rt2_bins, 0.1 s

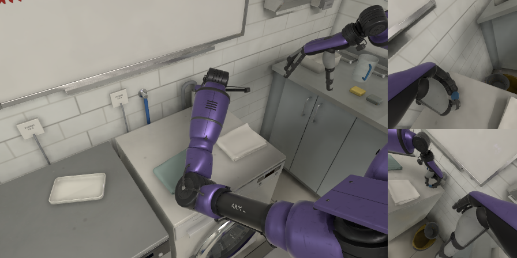R 650 -301 234, 0 0 -100, 94 35 0, 168, tips 26 -18 216, 37 182 218, 7 183 219, -22 184 213, -49 181 180. L 893 57 28, 0 0 -100, -86 50 0, 30, tips 26 -54 218, 41 -111 219, 11 -110 219, -17 -70 114, -37 -68 103. Camera 60 766 898, 61 -43 -67, -57 -82 1

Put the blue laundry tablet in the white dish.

0 128 128 128 128 128 128 0 128 128 128 128 128 128 128 128 128 128 128 128 128 128 128 128 128 128 128 128 128 230 128 123 127 128 130 128 128 130 128 128 128 127 127 128 127
